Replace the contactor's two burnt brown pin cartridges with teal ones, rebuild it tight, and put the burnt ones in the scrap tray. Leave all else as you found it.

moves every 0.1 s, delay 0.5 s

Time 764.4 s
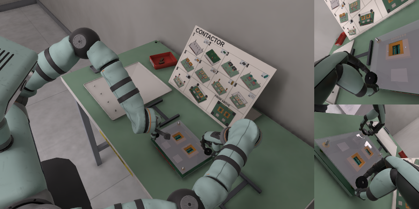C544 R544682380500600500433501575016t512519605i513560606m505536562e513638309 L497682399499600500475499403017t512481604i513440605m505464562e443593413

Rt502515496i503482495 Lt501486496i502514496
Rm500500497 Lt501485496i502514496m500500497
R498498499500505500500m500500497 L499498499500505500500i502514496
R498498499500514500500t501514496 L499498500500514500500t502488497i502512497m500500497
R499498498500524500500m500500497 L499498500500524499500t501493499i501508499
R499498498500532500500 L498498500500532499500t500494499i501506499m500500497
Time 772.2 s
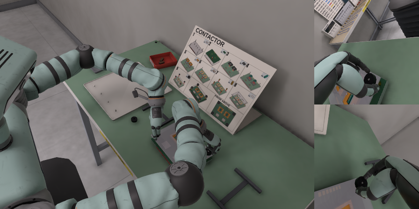C544 R544682379500600501592500461012t512522604i512556605m505538552e511620316 L496682398500600499487501599022t513485604i513437605m505464558e429629449

L499499500500461499500e486475508
L499498500500459499500e491464502
Rt500516495i503483494 L499498500500460500500
L499498500500460500500
L499497500500463500500
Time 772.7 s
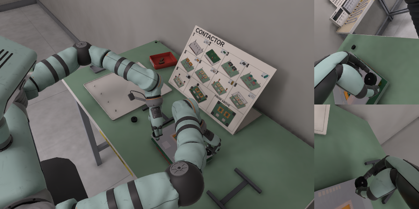C544 R544682379500600501592500461012t512522604i512556605m505538552e511620316 L497682399500600501462499593022t513485604i513437605m505464562e426627451

Rt500515495 L500498500500471500500
L501499500500480499500
hold
L500499500500497500500
hold
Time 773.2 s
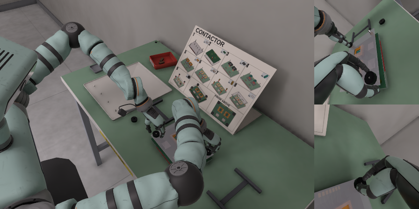C544 R543681379500600501592500461005t515528603i513553605m505538552e511620316 L497682399500600501409499541023t513485604i513436605m505464562e422608450

hold
hold
hold
hold
L501499500
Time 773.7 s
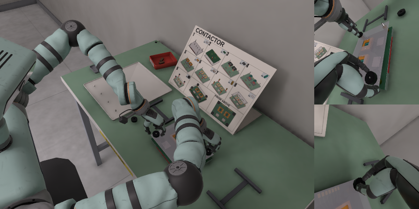C544 R544680379501600501592500461005t515527604i513552605m505538552e511620316 L497682399500600500401500517023t513485604i513436605m505464562e424605448

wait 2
Lt500499500i500501500
Lt500495500i500505500
hold
Li500505500
Lt500497500i500505500
Lt500497500i500505500
Li499500500
Lt500497500
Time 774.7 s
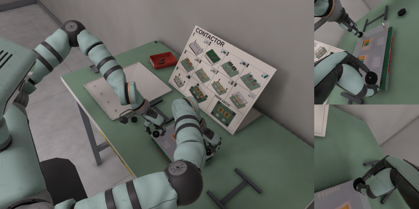C544 R544680379501600501592500461005t515527604i513552605m505538552e511620316 L497682399500600500401500517017t513482604i513440605m505464562e424605448

Lt499499500i500505499
Lt500493498i502513497m500500499
Lt501487496i503519494m500500497
Lt501484495i503520493
Lm500500497
L499499499i503519494m500500497
hold
L499499500500502500500m500500497
L499499499500505500500
L499499499500507500500
L500499500500509500500m500500498
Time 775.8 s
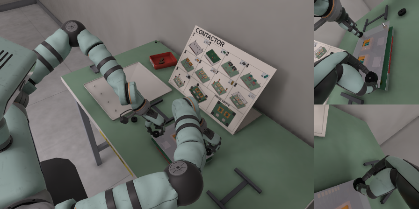C544 R544680379501600501592500461005t515527604i513552605m505538552e511619316 L497682399500600500401500517011t513477604i512444605m506464558e424605448

L500499499500510500500
L499499499500511500500
L499499499500511500500t498484496m500499499
L500499499500510500500
L499499499500508500500
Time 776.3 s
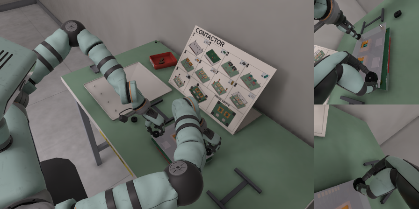C544 R544680379501600501592500461005t515527604i513552605m505538552e511619316 L497682399500600500403500525011t514477604i513444605m506464555e424605448

L499499498500506500500t495484495
L499499498500505500500
R500499499500500500500 L500499499500500500500
hold
L499499499t493484495
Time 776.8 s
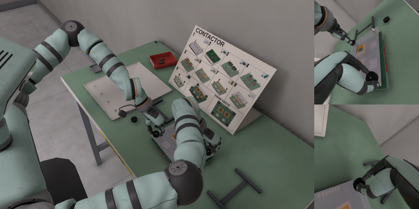C544 R544680379501600501592500461005t515527604i513552605m505538552e511619316 L497682399500600500409500542012t517477604i512444606m506463553e423605449

hold
hold
Lt494486496i503516495
Rt499510496i502488496m500500502 Lt497494499i501507499
Rt498498499i500501499m500500505 Lt500501500i500499500
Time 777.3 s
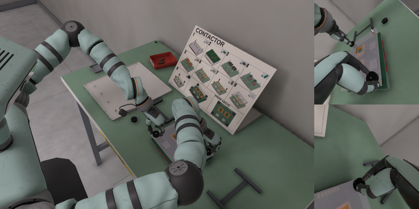C544 R544680379501600501592500461005t515527604i513552605m505538552e511619316 L497682400500600500410500544012t518478604i512445606m506463553e423606449

Rt498488501i500512501m500499507 Lt500501500i500499500
Rt498486501i500515501m500499507 Lt499502500i500498500
Rt499485501 Lt499502500i500498500
Rt500492500i500505500m500500503 Lt498504500i500495500
Rt500498500 Lt496509500i500492500m500501504
Lt496507500m500501506
Lt497504500m500501507
Rt500501500 Lt498500500m500500505
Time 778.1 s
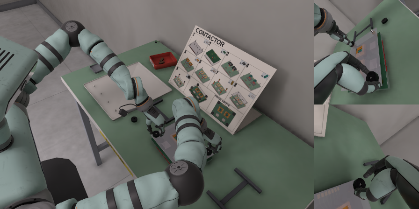C544 R544680379501600501592500461021t513517605i513563606m505536560e511619316 L498682400500600500410500545015t519480605i512442606m506463553e423606449

Lm500500503
Lm500499502
R499493499500498500500 L499496499500499500500t499500500
R499487499500495500500 L498493499
R498485497500491501500 L498489499500498500500
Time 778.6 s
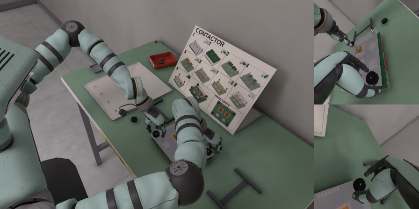C544 R544680379501600501592500461026t513512605i513566605m505536562e511619316 L498682400500600500411500545026t514488605i512434606m506464559e423606449

R496485495500488501500 L499486499500497500500
R495489492500486500500 L499486500500497500500
R495495490500484500500 L499487501500496500500
R495498488500484500500 L496491502500495500500
R495499487500484500500 L493496505500494500500
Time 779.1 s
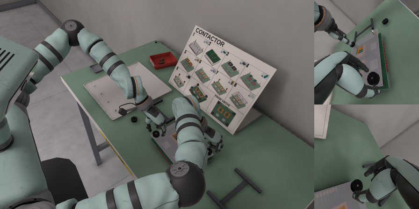C544 R544676379500600501595500468026t513513604i513566605m505536562e512617313 L497680400500600500410500543026t513487605i512434606m506463562e422604449

R494499488500484500500 L492498507500493500500
R494498489500484501500 L492499507500492500500
R494498489500483501500 L492500508501492500500
R494499489500483500500 L492501509500492500500
R495499488500484500500 L492500509500492500500
